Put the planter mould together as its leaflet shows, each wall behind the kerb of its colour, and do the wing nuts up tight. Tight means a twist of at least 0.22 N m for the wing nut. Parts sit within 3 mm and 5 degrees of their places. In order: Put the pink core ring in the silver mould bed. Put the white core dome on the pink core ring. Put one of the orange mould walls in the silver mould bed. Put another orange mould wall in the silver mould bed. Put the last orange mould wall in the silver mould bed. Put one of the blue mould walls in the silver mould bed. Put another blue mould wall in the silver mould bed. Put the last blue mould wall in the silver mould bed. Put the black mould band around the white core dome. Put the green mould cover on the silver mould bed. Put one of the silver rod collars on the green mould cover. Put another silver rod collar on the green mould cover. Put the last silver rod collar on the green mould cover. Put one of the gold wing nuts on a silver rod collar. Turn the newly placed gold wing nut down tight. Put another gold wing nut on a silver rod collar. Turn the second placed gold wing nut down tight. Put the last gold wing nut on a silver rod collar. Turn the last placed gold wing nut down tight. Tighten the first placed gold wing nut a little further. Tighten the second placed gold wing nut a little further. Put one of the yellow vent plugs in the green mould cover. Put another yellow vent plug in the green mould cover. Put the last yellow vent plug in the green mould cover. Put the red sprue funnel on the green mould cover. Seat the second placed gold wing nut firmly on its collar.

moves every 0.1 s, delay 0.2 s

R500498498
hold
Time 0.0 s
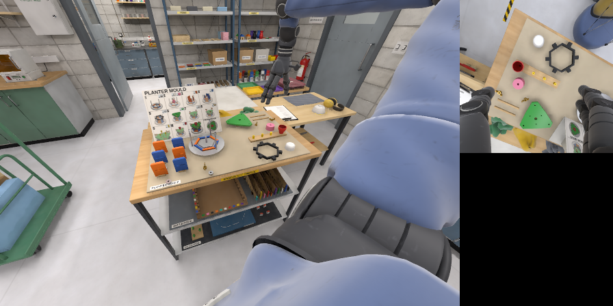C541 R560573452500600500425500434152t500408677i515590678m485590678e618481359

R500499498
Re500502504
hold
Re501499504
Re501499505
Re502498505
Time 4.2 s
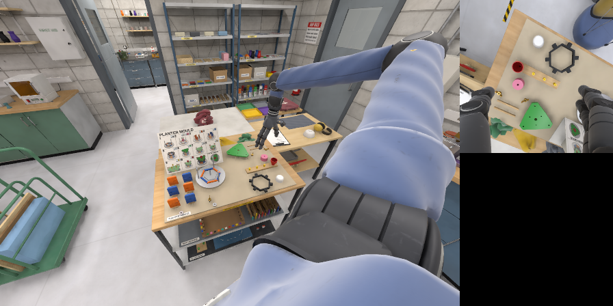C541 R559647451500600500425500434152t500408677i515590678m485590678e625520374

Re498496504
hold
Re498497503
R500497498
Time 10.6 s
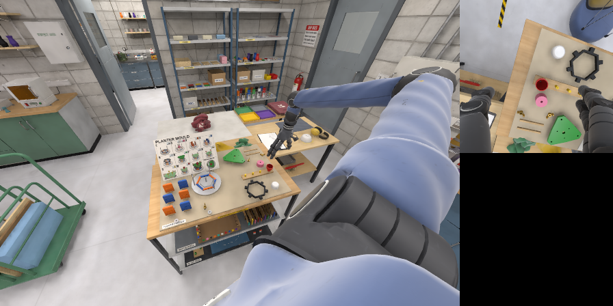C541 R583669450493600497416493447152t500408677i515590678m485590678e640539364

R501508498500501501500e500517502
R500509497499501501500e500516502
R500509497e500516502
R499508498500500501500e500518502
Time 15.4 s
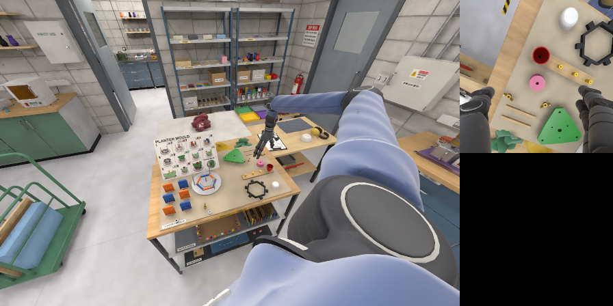C541 R562681470497600497424496435152t500408677i515590678m485590678e618556384

R500494502501499499500
R499494502501499499500
R499494502
R500494502501500499500
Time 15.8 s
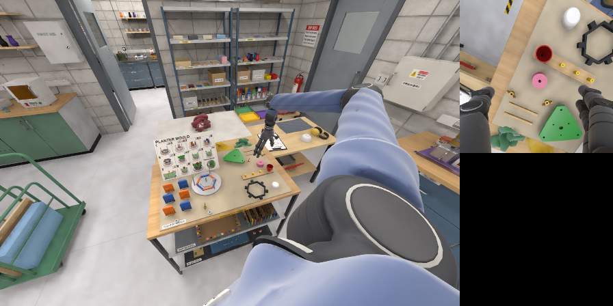C541 R562679472499600499425498434152t500408677i515590678m485590678e617554385

R500495501
R500495501
Re493497504
R500496500501499499500
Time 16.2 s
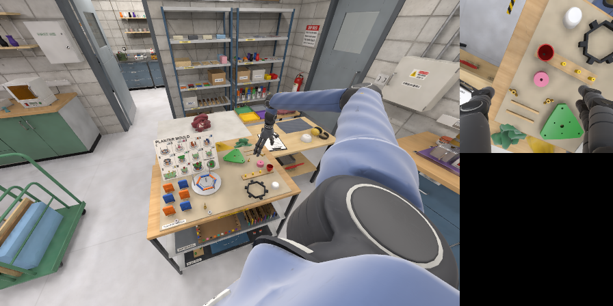C541 R562678473499600499425499434152t500408677i515590678m485590678e616554385

hold
R500497499
hold
hold
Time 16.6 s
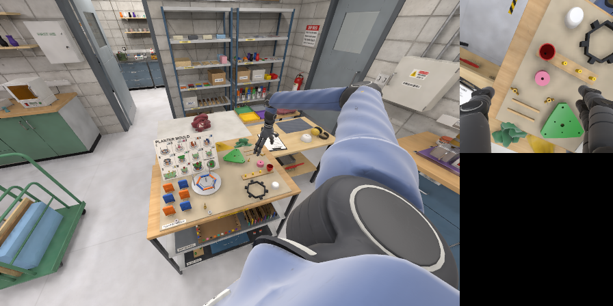C541 R562677474500600500425500433152t500408677i515590678m485590678e616553386

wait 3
R500497496
R500496496
hold
hold
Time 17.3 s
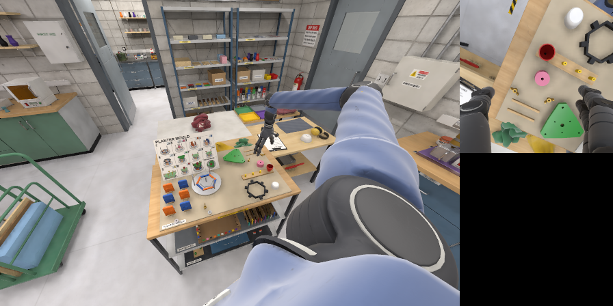C541 R562677473500600500425500433152t500408677i515590678m485590678e617553385

hold
R500512498t500508500i500492500m500492500
R500527498t500512500i500488500m500488500
R500539498t500511500i500489500m500489500
R500544498t500509499i500490499m500490499e482511511
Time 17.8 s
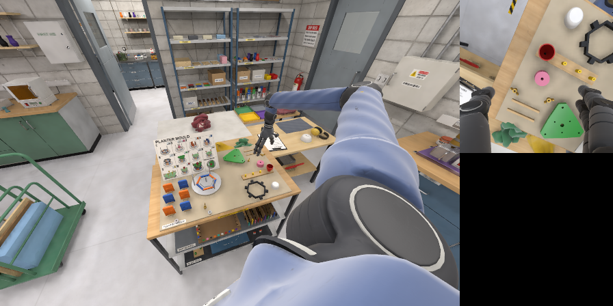C541 R562683473500600500425500433144t500416677i515582679m485582679e614554387

R500540498t500507500i500489500m500489500e482510511
R500530498t500506500i500489500m500489500
R501520498t500506500i500488500m500488500
R501513498t500507500i500489500m500489500
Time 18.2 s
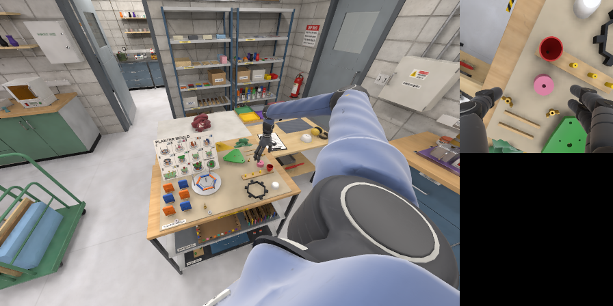C541 R562699473500600499425500433122t500425677i515570678m485570678e609558390

R500506498t500507500i500489500m500489500
Rt500508500i500488500m500488500
Rt500509500i500490500m500490500
Rt500509500i500495500m500495500
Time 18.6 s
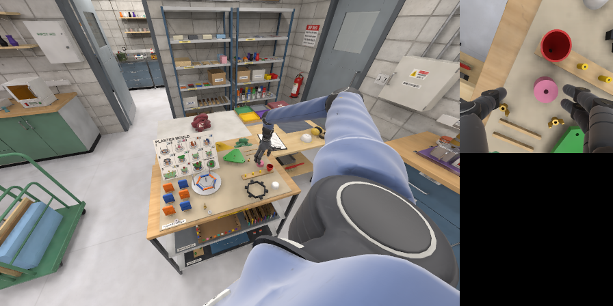C541 R562705473500600500425500433100t500434677i515556678m485556678e607559391

R500498498t500509500i500497500m500497500
Rt500509500i500499500m500499500
Rt500501500i500495500m500495500
Rt500501500i500499500m500499500
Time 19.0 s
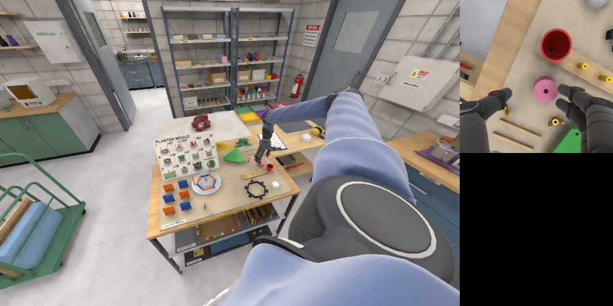C541 R562705473500600500425500433082t500445677i515549678m485549678e608559391

R499498497t500504499i500497499m500497499
R493501493t500503500i500502500m500502500
R488505489t500502500
R490511490
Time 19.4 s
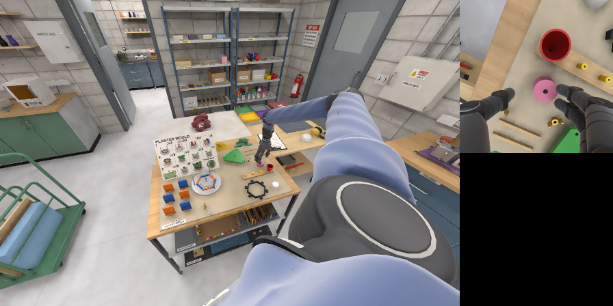C541 R561705472500600500425500433074t500449677i515546678m485546678e608559391

R495516494
R498516497
R500512498
R501505498
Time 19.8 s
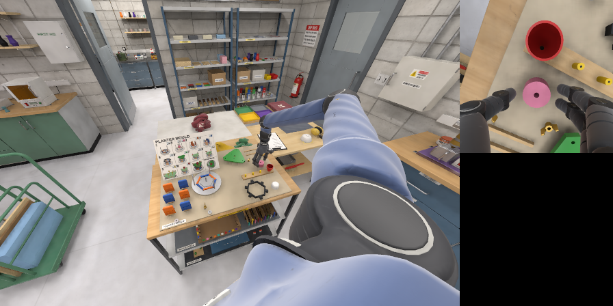C541 R558713469500600500425500433076t500450677i515548678m485548678e605562392

R500500498
hold
hold
Rt500505500i500495500m500495500
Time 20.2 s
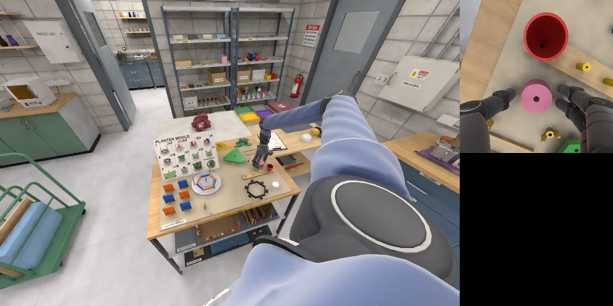C541 R558714469500600500425500433076t500450677i515548678m485548678e605563392

hold
Rt500505500i500495500m500495500
Rt500505500i500495500m500495500
Rt500505500i500495500m500495500
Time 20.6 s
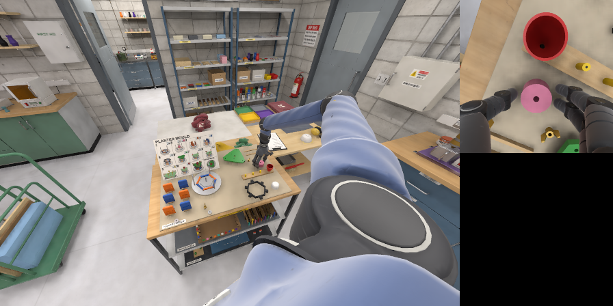C541 R558714469500600500425500433066t500455677i515544678m485544678e605563392

Rt500505500i500495500m500495500
Rt500505500i500495500m500495500
Rt500505500i500494500m500494500
Rt500506500i500494500m500494500
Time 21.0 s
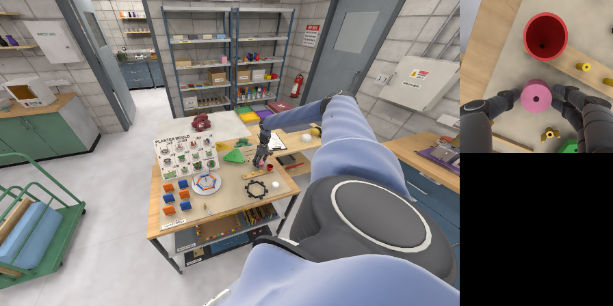C541 R558714469500600500425500433054t500461677i515538678m485538678e605563392

Rt500501500i500494500m500494500
Ri500494500m500499500
Rt500506499i500496499m500496499
Rt500513497i500494498m500493498
Rt500517495i500491497m500489497
